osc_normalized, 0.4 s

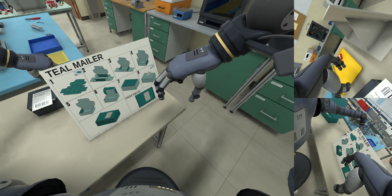R 330 -71 242, 0 0 -100, 14 99 0, 66, tips 15 6 125, 23 87 125, 7 87 125, -10 40 66, -21 39 59. L 497 431 146, 31 9 -95, -45 89 -6, 46, tips 15 -16 124, 24 -77 125, 6 -77 125, -10 -40 66, -21 -39 59. Base. Head 2 50. Camera 127 3 475, 64 3 -77, 4 -100 0

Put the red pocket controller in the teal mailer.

[0.002, 0.004, -0.001, 0.000, 0.000, 0.000, -0.37, 0.000, 0.000, 0.000, 0.000, 0.000, 0.000, 0.000, 0.000, 0.000, 0.000, 0.000, 0.000, 0.000, 0.000, 0.000, -0.005, 0.003, -0.001, 0.000, 0.000, 0.000, 0.03, 0.000, 0.000, 0.000, 0.000, 0.000, 0.000, 0.000, 0.000, 0.000, 0.000, 0.000, 0.000, 0.000, 0.000, 0.000, 0.000, 0.000, -0.215, 0.000, 0.000]
